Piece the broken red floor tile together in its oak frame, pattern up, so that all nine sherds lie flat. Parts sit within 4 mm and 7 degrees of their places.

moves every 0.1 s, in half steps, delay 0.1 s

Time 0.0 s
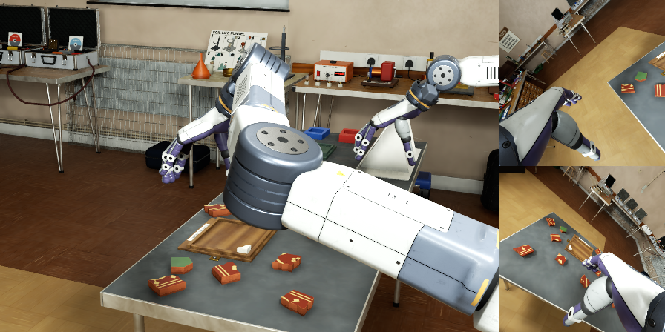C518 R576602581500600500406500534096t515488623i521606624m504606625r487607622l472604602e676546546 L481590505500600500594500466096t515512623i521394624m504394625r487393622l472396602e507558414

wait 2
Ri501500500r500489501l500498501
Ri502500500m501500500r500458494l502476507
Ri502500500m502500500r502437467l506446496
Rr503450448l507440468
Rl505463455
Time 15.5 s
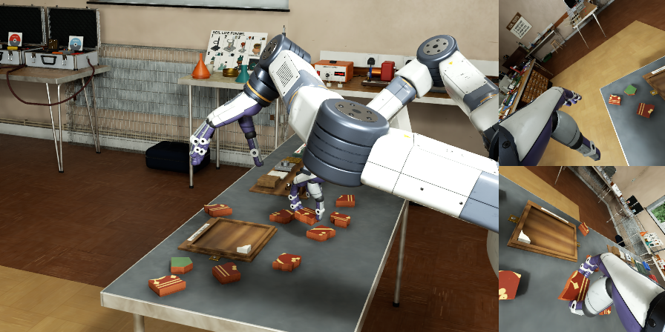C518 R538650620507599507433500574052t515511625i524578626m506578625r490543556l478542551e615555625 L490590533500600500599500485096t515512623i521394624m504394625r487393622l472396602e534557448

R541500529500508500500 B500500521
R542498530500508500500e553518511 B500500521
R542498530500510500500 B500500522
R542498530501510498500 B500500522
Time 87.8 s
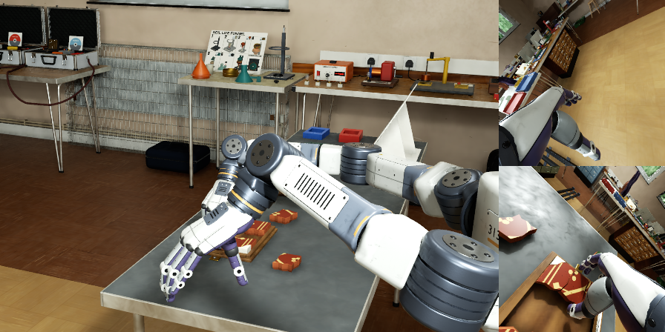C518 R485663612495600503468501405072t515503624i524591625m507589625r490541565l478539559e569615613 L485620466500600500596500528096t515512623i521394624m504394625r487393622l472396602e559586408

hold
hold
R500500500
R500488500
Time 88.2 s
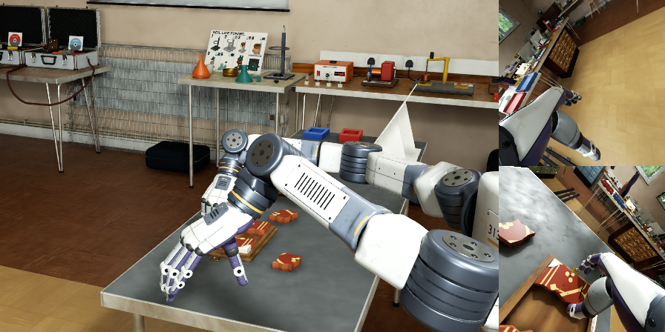C518 R485661612495600503469501405071t515503624i524591625m507589625r490540566l479539560e569614613 L485620466500600500596500528096t515512623i521394624m504394625r487393622l472396602e559586408

R500478500500502500500
R504476498500512500500
R509482494500524500500
R515490493500532500500
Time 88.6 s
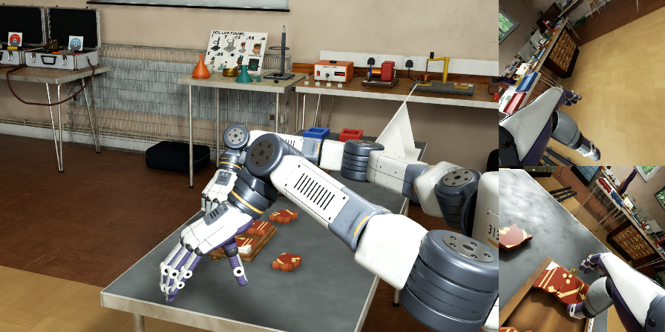C518 R486657611495600503461501408071t515503624i524591625m507589625r490540566l479539560e572612614 L485620466500600500596500528096t515512623i521394624m504394625r487393622l472396602e559586408

R517494490498536499500
R517496490498538499500
R517500490500538500500m500501500
R517500490499538502500
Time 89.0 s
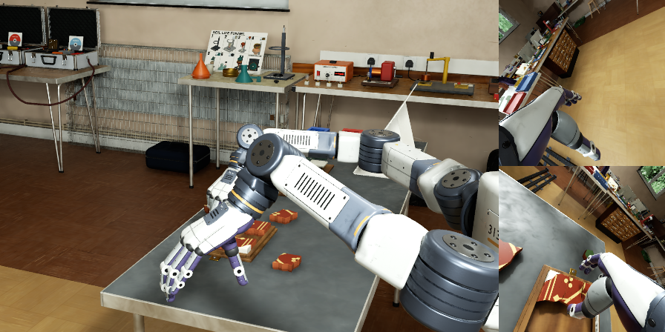C518 R489656609497600504439501421072t515503624i524591625m507590625r490540566l479539560e583607618 L485620466500600500596500528096t515512623i521394624m504394625r487393622l472396602e559586408

R517500490497538500500
R517500490497538500500
R517500490500538500500
R517500493500538500500
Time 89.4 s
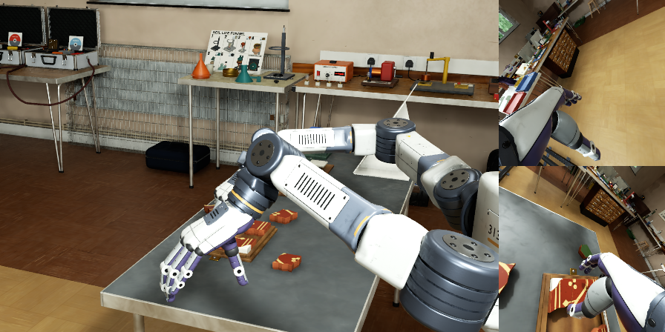C518 R492656607498600504420501440072t515503624i524591625m507590625r490540566l479539560e592601620 L485620466500600500596500528096t515512623i521394624m504394625r487393622l472396602e559586408

R517500493500540500500
R516500492500538500500
R514500491500538500500
R514500491498538499500e523478499
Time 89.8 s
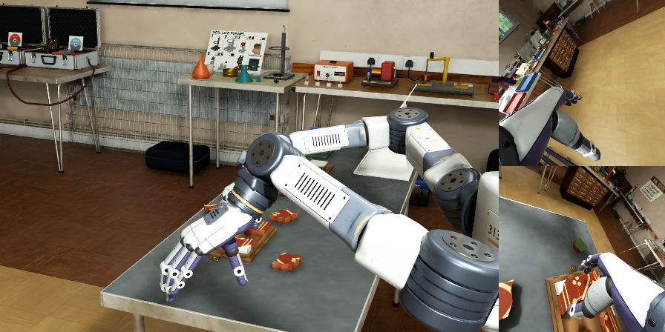C518 R496656606499600505407501464072t515503624i524591625m507590625r490540566l479539560e598594620 L485620466500600500596500528096t515512623i521394624m504394625r487393622l472396602e559586408

R517502490497538500500
R517502490499538502500
R517502493500538500500t500499500
R516500492498538499500
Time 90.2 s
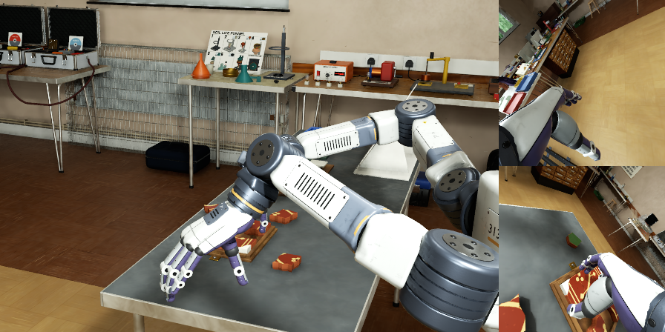C518 R499656604500600504401500490072t515503624i524591625m507590625r490540566l479539560e602589620 L485620466500600500596500528096t515512623i521394624m504394625r487393622l472396602e559586408

R516500492498538499500
R517500490500538500500
R516500492500538500500
R516500492499538502500
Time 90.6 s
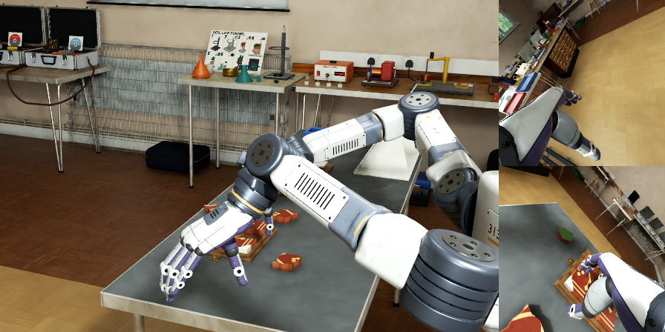C518 R503656602501600503401500516073t515503624i524591625m507590625r490540566l479539560e603586619 L485620466500600500596500528096t515512623i521394624m504394625r487393622l472396602e559586408

R514502491499538502500
R516502492498540499500
R514500491498540499500m500501500
R516500492500538500500
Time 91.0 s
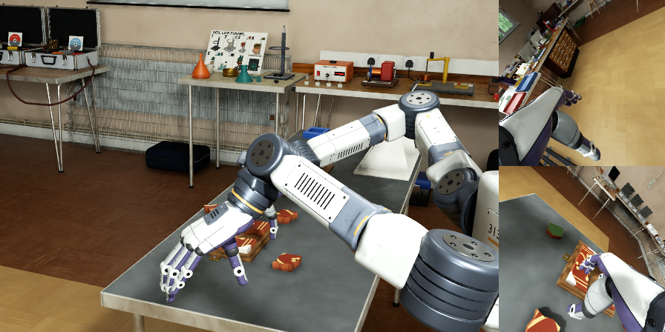C518 R506656600501600502409500542073t515503624i524591625m507590625r490540566l479539560e603586619 L485620466500600500596500528096t515512623i521394624m504394625r487393622l472396602e559586408

R516500492500538500500
R516500492500538500500
R517500490500538500500
R517502490500538500500
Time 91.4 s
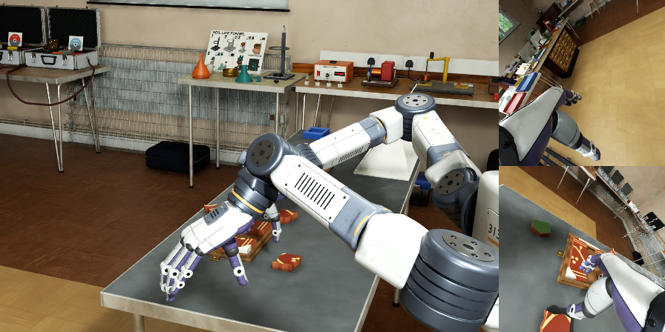C518 R509656598501600502424500565073t515503624i524591625m507591625r490540566l479539560e600588619 L485620466500600500596500528096t515512623i521394624m504394625r487393622l472396602e559586408

R517500490500538500500i500501500
R517500490500538500500
R517500490500538500500
R516502492500538500500
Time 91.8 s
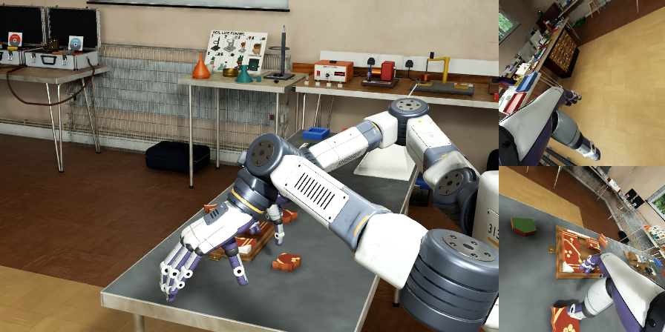C518 R513656597501600501444500583073t515503624i524591625m507591625r490540566l479539560e596591619 L485620466500600500596500528096t515512623i521394624m504394625r487393622l472396602e559586408

R516502492498538499500
R517502490498538499500
R517500490500538500500
R516500492500538500500
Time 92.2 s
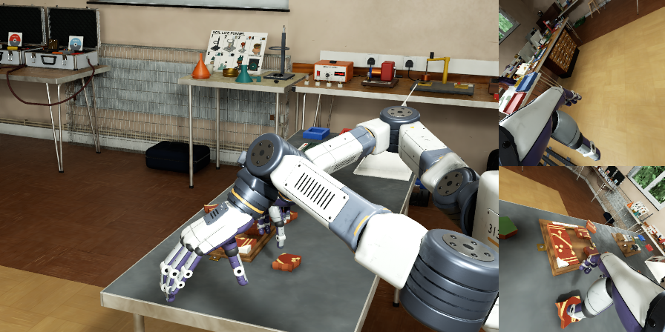C518 R516656595501600500468500595073t515503624i524591625m507591625r490540566l479539560e590596619 L485620466500600500596500528096t515512623i521394624m504394625r487393622l472396602e559586408

R516502492500538500500
R516502492500538500500
R516502492500538500500
R514500491500536500500
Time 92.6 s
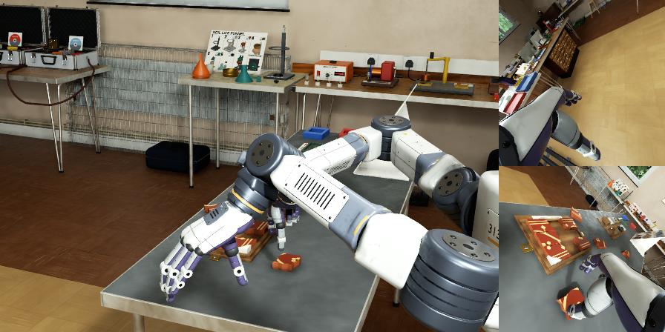C518 R519657593500600500495500600073t515503624i524591625m507591625r490540566l479539560e585602619 L485620466500600500596500528096t515512623i521394624m504394625r487393622l472396602e559586408

R513502492500532500500t500499500m499501500
R514504495500528500500e484502496 Le500502500
R511502495500524500500m500501500e487484493
R511502495501520498500e487476493
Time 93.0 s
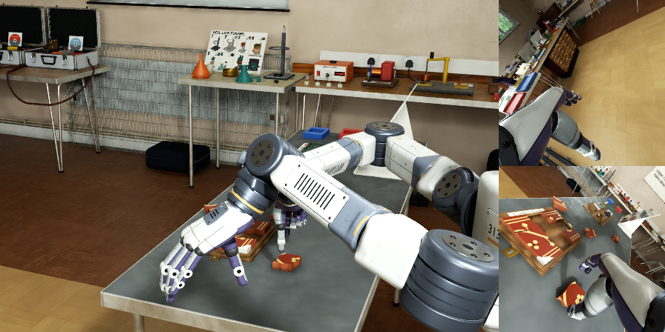C518 R522657592500600500515500599075t515502624i524591625m506592625r490540566l479539560e582603618 L485620466500600500596500528096t515512623i521394624m504394625r487393622l472396602e559586407

R509502494500520500500e487478493
R506502495500514500500e491486496
hold
hold
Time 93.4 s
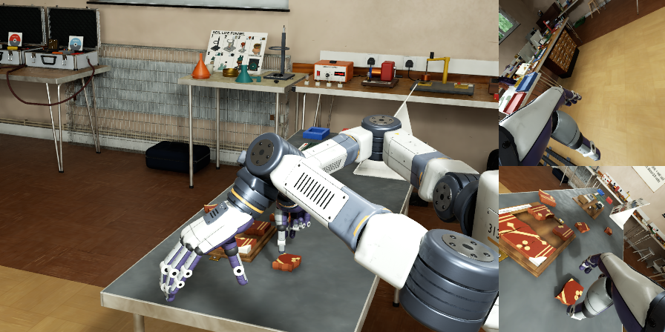C518 R523657591500600500525500597075t515502624i524591625m507592625r490540566l479539560e580600617 L485620466500600500596500528096t515512623i521394624m504394625r487393622l472396602e559586407

hold
R505506496500512500500e494500498
R509514494500522500500e489494495
R508522496500518500500e489492495
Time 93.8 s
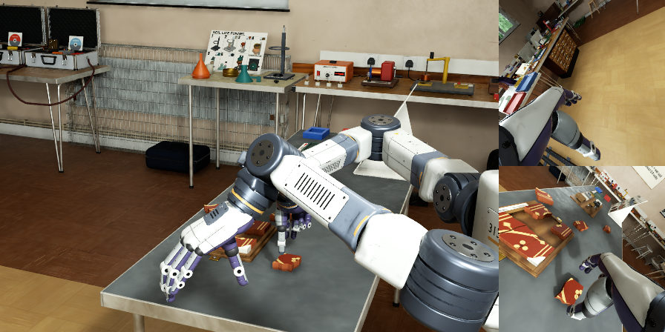C518 R524659590500600500532500595075t515502624i524591625m507592625r490540566l479539560e579599617 L485620466500600500596500528096t515512623i521394624m504394625r487393622l472396602e559586407

R503524500e494490495
R500516500
hold
hold
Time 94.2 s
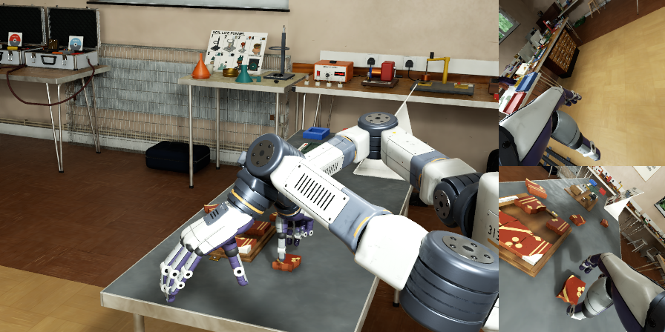C518 R524662590500600500534500594075t515502624i524591625m507592625r490540566l479539560e578598616 L485620466500600500596500528096t515512623i521394624m504394625r487393622l472396602e559587408

hold
R500506500t500501500i500499500m500499500e498492499
R500514500t501506500i499497500m500497500r500500499l500500499e495486496
R500524500t500503500i500498500r500501500l499500500e490478493
R500528500498500499500t500506500i500496500m500496500r500500499l500500499e487474491
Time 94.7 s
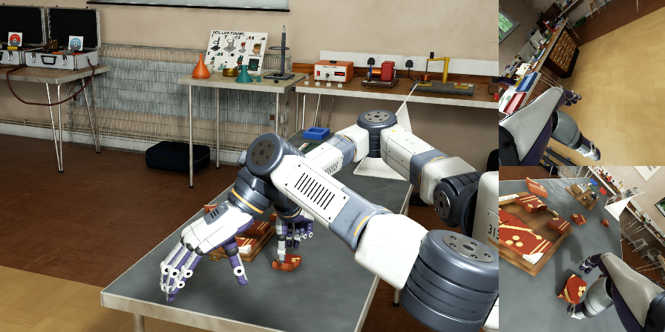C518 R524665590500600500534500594069t515506624i524589625m506590625r490540565l479539559e577596615 L485620466500600500596500528096t515512623i521394624m504394625r487393622l472396602e559586408

R500526500t500500499i500499500m500499500r500500501l500500501e488474489
R500520500t500499500m500499500
Rt500498500e494490495
hold
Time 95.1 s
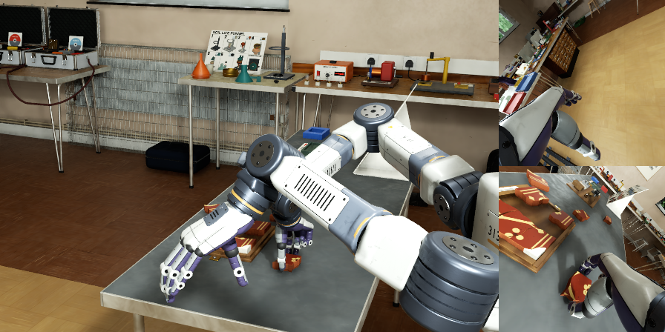C518 R524669590500600500534500594067t515505624i524588625m506588625r490540566l479539560e575592614 L485620466500600500596500528096t515512623i521394624m504394625r487393622l472396602e559587408

R500500500
hold
hold
hold
hold
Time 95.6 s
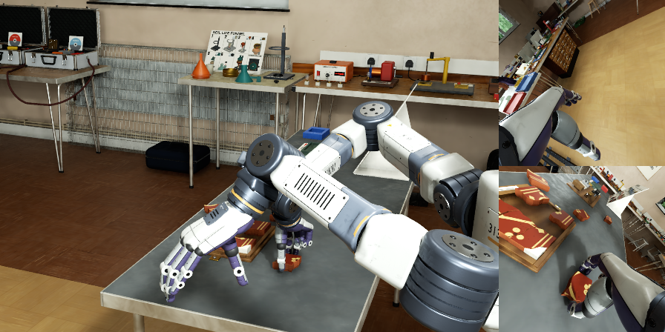C518 R524669590500600500534500594068t515505624i524588625m506588625r490540566l479539560e575592614 L485620466500600500596500528096t515512623i521394624m504394625r487393622l472396602e559586407

Rt500506500i500495500m500495500
hold
Rt500505500i500495500m500495500
Rt500505500i500495500m500495500
Ri500495500m500495500
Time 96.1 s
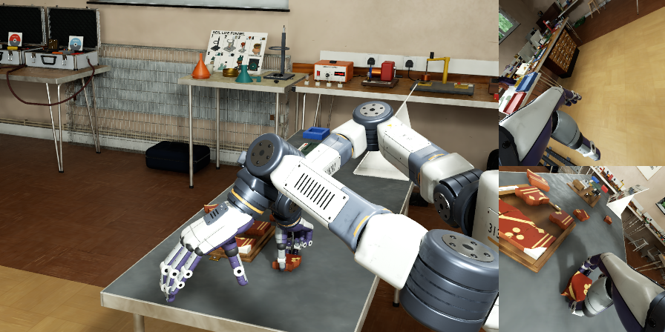C518 R524669590500600500534500594056t515511624i524582625m506582625r490540566l479539560e575592614 L485620466500600500596500528096t515512623i521394624m504394625r487393622l472396602e559586407

Rt500499500i500495500m500499500
Rt500505500i500498500m500498500r500500499l500500499
Rt501514499i500495500m500495499r500500497l500500497
Rt502523497i499492499m500491498l501500497
Rt502522497i499490499m500490498r500500497
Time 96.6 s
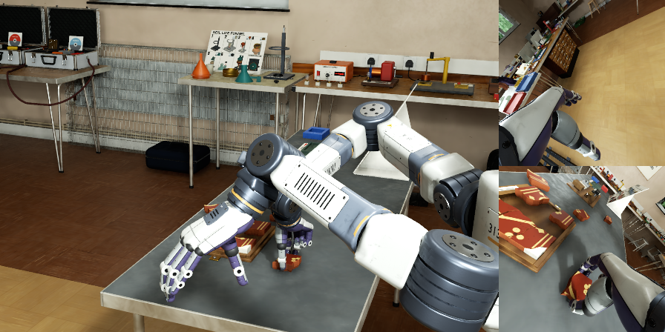C518 R524669590500600500534500594052t515513624i524580626m507580625r490540564l479539557e575592614 L485620466500600500596500528096t515512623i521394624m504394625r487393622l472396602e559586407

Rt501523496i499488498m499488497r500500497l501501497
R500498500t501522496r500500497
R500488500r500500497l500500498e501486496
R500474500r500500497l500500498e501468491
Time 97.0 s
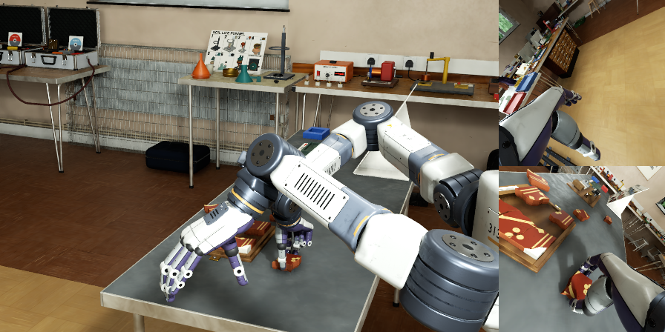C518 R524668590500600500534500594051t515514624i524580625m506580625r490540560l479540555e575591614 L485620466500600500596500528096t515512623i521394624m504394625r487393622l472396602e559586407

R499450502e504438484
R495434506r500501498l500501498e510418475
R481436530
R465454559
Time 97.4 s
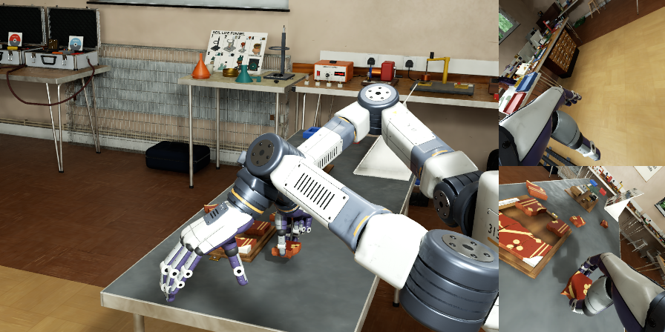C518 R523657592500600500534500594051t515514624i524580625m506580625r490541558l479541552e577578610 L485620466500600500596500528096t515512623i521394624m504394625r487393622l472396602e559587408

R456478579r499501499l500501499e507492500
R450496587
R450502587
R450504587m500489498r500501499
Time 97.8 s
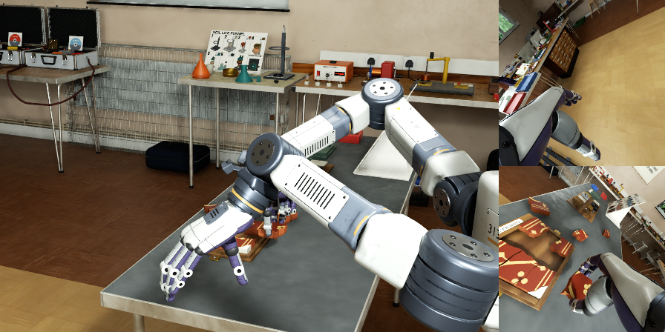C518 R513654609501600499534501594051t515514624i524580625m506579625r490542557l478542551e578578611 L485620466500600500596500528096t515512623i521394624m504394625r487393622l472396602e559586408

R450506587
R447508587
R447506587502498501500
R450504587
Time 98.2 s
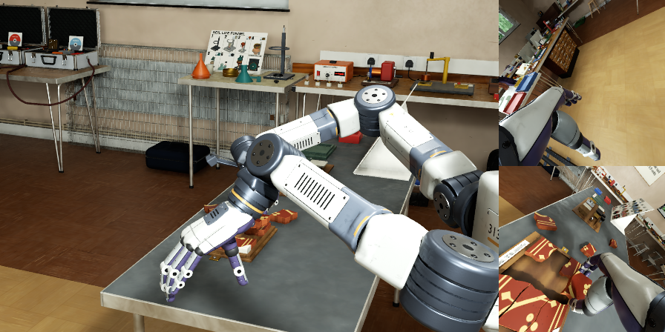C518 R503655627501600499534501594051t515514624i524580625m506579625r490542556l478542551e573583610 L485620466500600500596500528096t515512623i521394624m504394625r487393622l472396602e559586407

R454508580
R460514570
R473520545
R489524519
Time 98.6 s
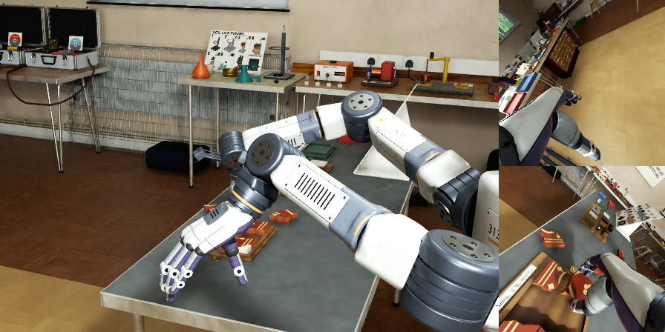C518 R495658640501600499534501594051t515514624i524580625m506579625r490542556l478542551e566585608 L485620466500600500596500528096t515512623i521394624m504394625r487393622l472396602e559586408

R498516503
hold
hold
hold
R501502498500498500500
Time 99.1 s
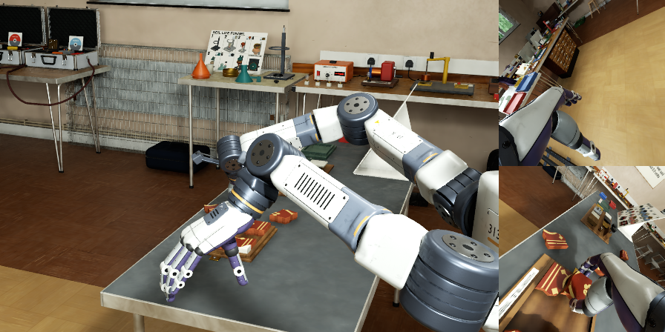C518 R495660641500600500534500594051t515514624i524580625m506579625r490542556l478542551e565586607 L485620466500600500596500528096t515512623i521394624m504394625r487393622l472396602e559586408

R501504498500496500500
R501504498
R501504498
R500506497
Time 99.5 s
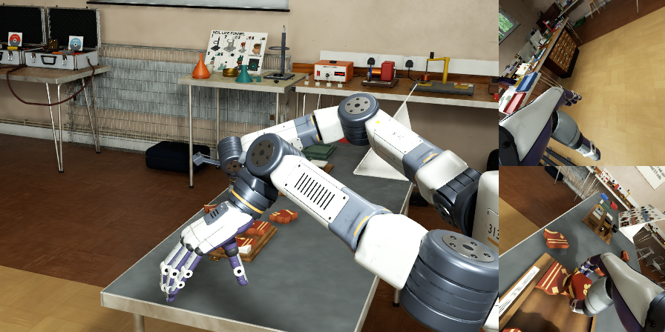C518 R495661640500600500532500595051t515514624i524580625m506579625r490542556l478542551e566586608 L485620466500600500596500528096t515512623i521394624m504394625r487393622l472396602e559586408

R498508499
R500508500
R500506500
R501506498
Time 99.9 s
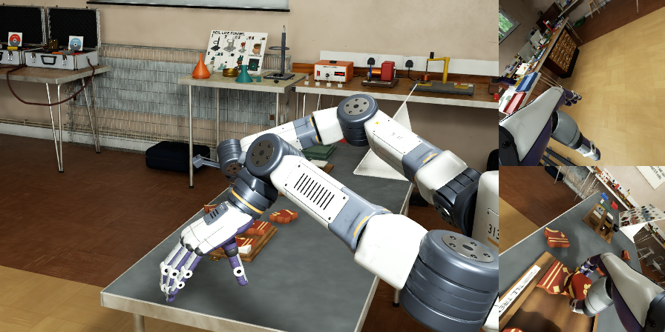C518 R495662640500600500532500595051t515514624i524580625m506579625r490542556l478542551e566587608 L485620466500600500596500528096t515512623i521394624m504394625r487393622l472396602e559586408

R500506500
R500508500
R500508500
R500508500
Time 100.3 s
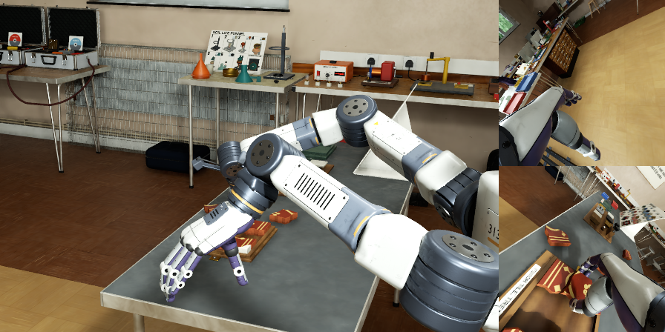C518 R495664640500600500532500595051t515514624i524580625m506579625r490542556l478542551e565588608 L485620466500600500596500528096t515512623i521394624m504394625r487393622l472396602e559586408

R500508500
R500508500
R501508498
R500506500
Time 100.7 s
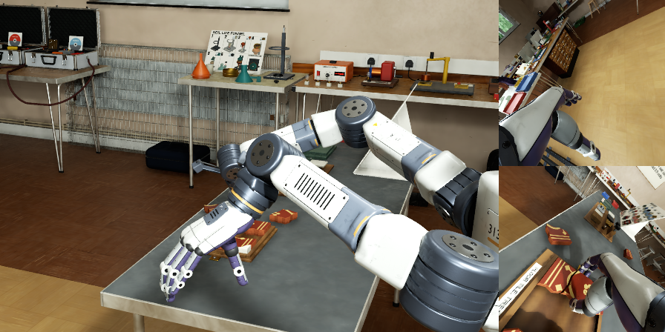C518 R495666640500600500532500595051t515514624i524580625m506579625r490542556l478542551e565588608 L485620466500600500596500528096t515512623i521394624m504394625r487393622l472396602e559586408

Rt500522496r500501499
R500500500
hold
hold
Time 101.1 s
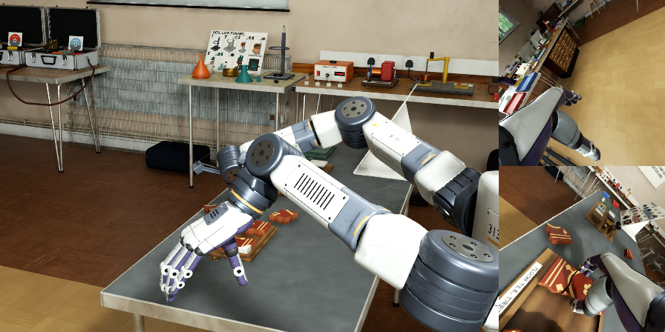C518 R495666640500600500532500595051t514514624i524579625m506580625r490543556l478542551e565588608 L485620466500600500596500528096t515512623i521394624m504394625r487393622l472396602e559586408

hold
hold
R500500503
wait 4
R500500500
hold
R500502500
hold
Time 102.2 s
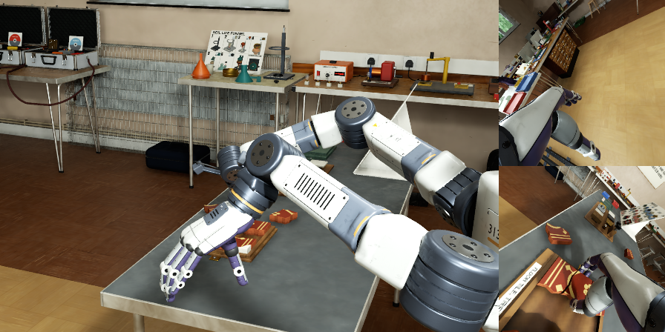C518 R495666641500600500532500595051t514514624i524579625m506579625r490543556l478542551e565588608 L485620466500600500596500528096t515512623i521394624m504394625r487393622l472396602e559586408

hold
R500504500
hold
R500500500t502523496
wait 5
Rt502517497i499491499m500492498
Rt501506500i500497500m500497500
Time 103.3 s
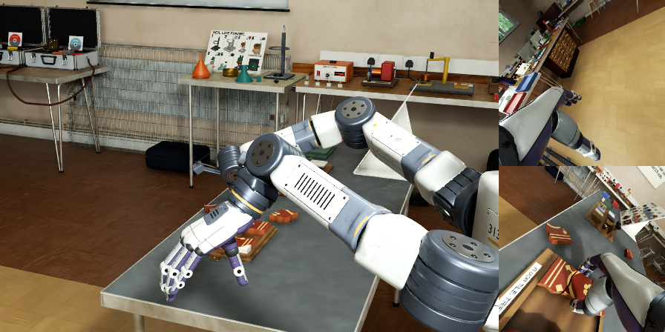C518 R495666641500600500532500595051t515514624i524579625m506579625r490543556l478542551e565588608 L485620466500600500596500528096t515512623i521394624m504394625r487393622l472396602e559586408

Rt500499500i500501500m500501500
Rt499497500i500503500m500504500
Rt499497500i500504500m500504500
hold
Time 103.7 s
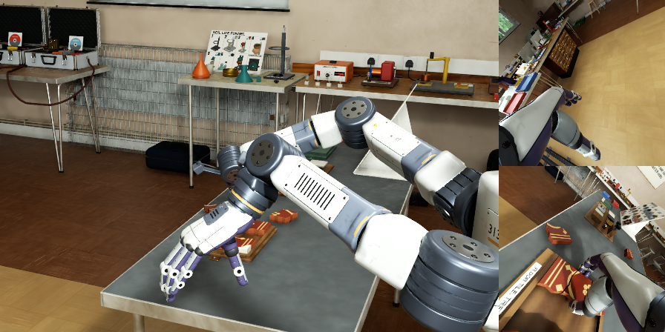C518 R495666641500600500532500595057t514510624i524582625m506582625r490543556l478542551e565588608 L485620466500600500596500528096t515512623i521394624m504394625r487393622l472396602e559586408

Rt500495500i500505500m500506500r500499501l500499501
Rm500507500r500499502l500498504
Rt501497500i500503500m500506500r500498506l500499503
Rm500502500r500499504l501499505
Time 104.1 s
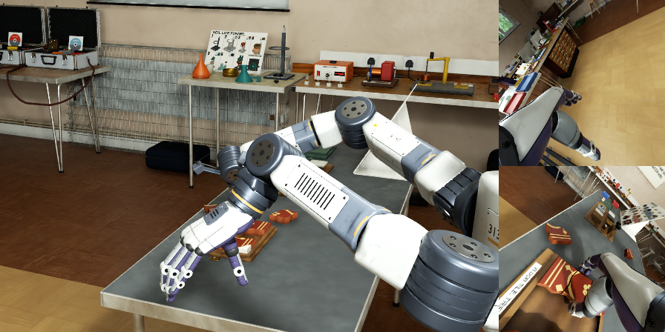C518 R495666641500600500532500595067t514506624i524587625m506589625r490541559l478540554e565588608 L485620466500600500596500528096t515512623i521394624m504394625r487393622l472396602e559586408

Rm500499500l501499504
R500494500r500498503l501499504
R500488500r500498503l500500502
R500476500r500499503l500500502
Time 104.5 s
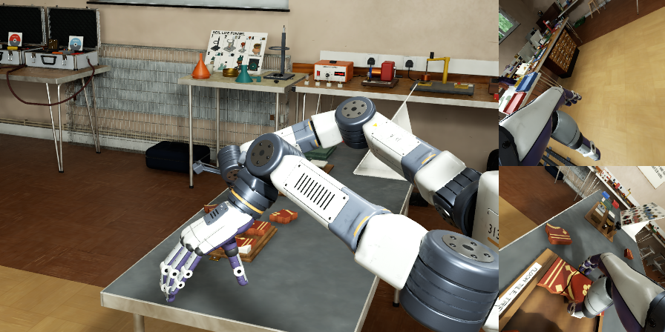C518 R495665641500600500532500595067t515505624i524587625m506588625r490539563l479539559e565588608 L485620466500600500596500528096t515512623i521394624m504394625r487393622l472396602e559586408

R500468500l500500501
R499474502r500501501
Rr500501501
R502500501r500501501
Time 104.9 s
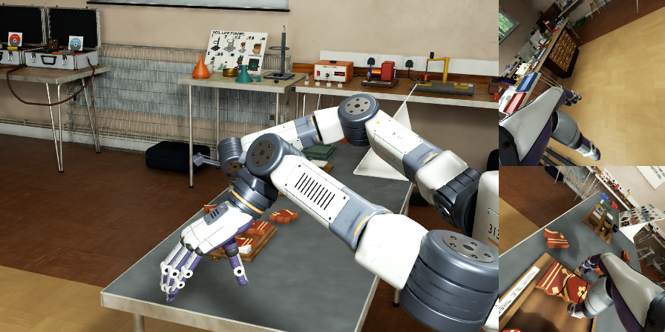C518 R495661641500600500532500595067t515505624i524587625m506588625r490540565l479539560e566587608 L485620466500600500596500528096t515512623i521394624m504394625r487393622l472396602e559586408

hold
hold
R500488500
R503478502500502500500t500501500
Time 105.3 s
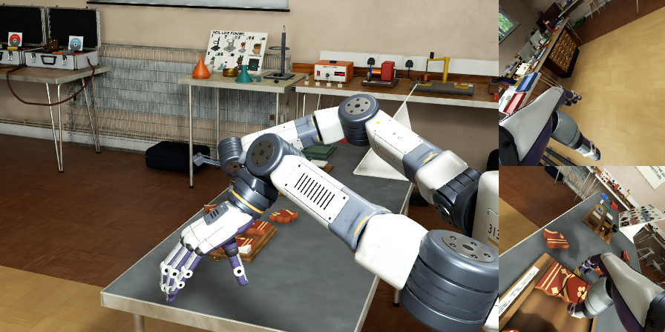C518 R495660641500600500532500595067t515505624i524587625m506588625r490540566l479539560e566587608 L485620466500600500596500528096t515512623i521394624m504394625r487393622l472396602e559586407

R523474516502512501500
R545480533500522503500
R566490545502532504500m500499500
R574498551502536504500t500501500i500499500e552518527
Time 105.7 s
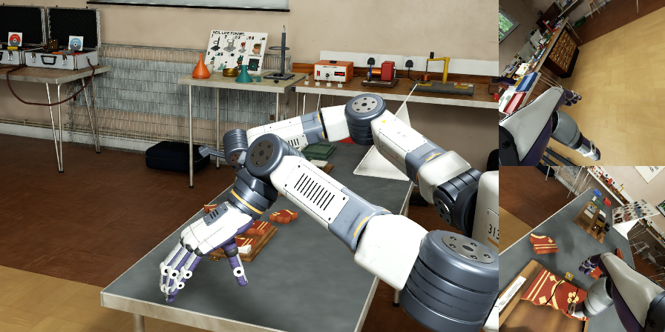C518 R503656646498600500544500590067t515506624i524587625m506588625r490540566l479539560e573588612 L485620466500600500596500528096t515512623i521394624m504394625r487393622l472396602e559586407

R576502552502536504500
R575502554502538504500
R577502553505538504500e531476505
R579500554505538504500t500501500
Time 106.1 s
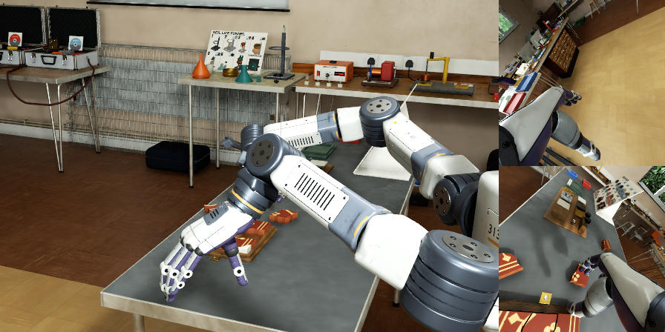C518 R518657657495600503566501575065t515506624i524587625m506587625r490540566l479539560e581588615 L485620466500600500596500528096t515512623i521394624m504394625r487393622l472396602e559586407

R579498554505536504500m500499500
R576500552505536504500
R573502553504536501500
R575500554504538501500t500501500
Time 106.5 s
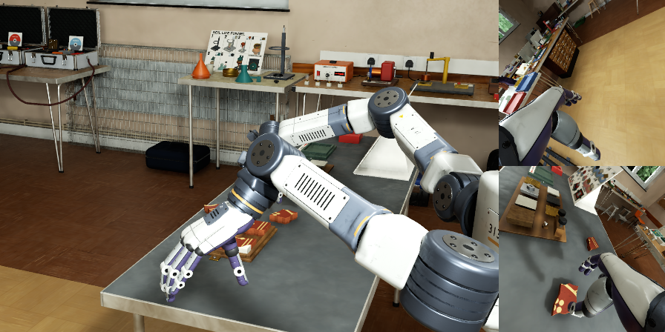C518 R534657668494600508583501556064t515507624i524587625m506587625r490540566l479539560e586583615 L485620466500600500596500528096t515512623i521394624m504394625r487393622l472396602e559586407

R575502554506538502500i500499500m500499500
R576500555506538502500
R575500554506536502500t500506500i500497500m500497500r500500499l500500499
R575500554504536501500t500501500i500499500m500499500r500500501l501500500
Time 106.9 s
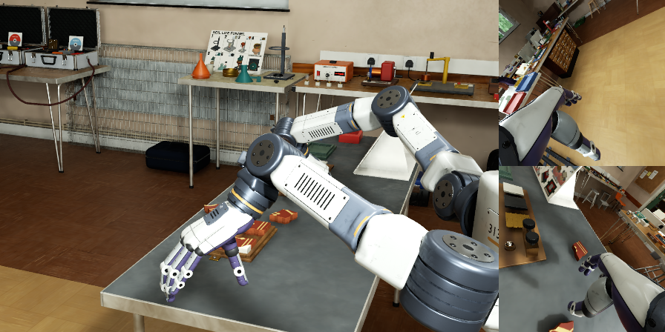C518 R549657679495599513595501532061t515509624i524585625m506585625r490540565l479539559e589583616 L485620466500600500596500528096t515512623i521394624m504394625r487393622l472396602e559586407

R575502554506536499500r500500501
R575502554506536499500
R576504552507538500500
R574504551507538500500
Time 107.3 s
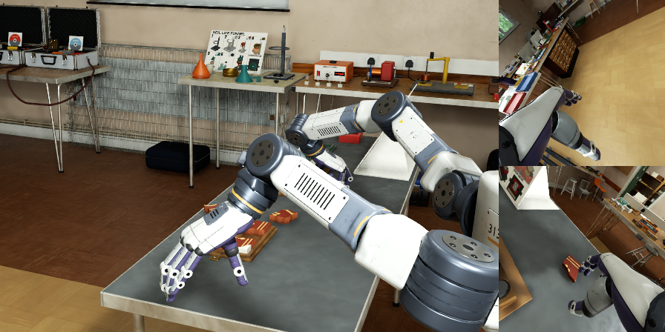C518 R564657690499598517600500507061t515509624i524585625m506585625r490540566l479539560e589588617 L485620466500600500596500528096t515512623i521394624m504394625r487393622l472396602e559586407

R568510546506534499500
R557514541504528498500
R532522523503516500500
R511524508501506498500
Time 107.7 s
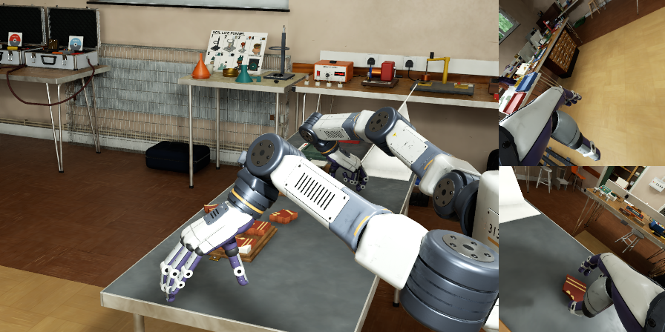C518 R576660698502598520599500488061t515509624i524585625m506585625r490540566l479539560e586599619 L485620466500600500596500528096t515512623i521394624m504394625r487393622l472396602e559586407

R502516501
R500506500
R500502500
hold
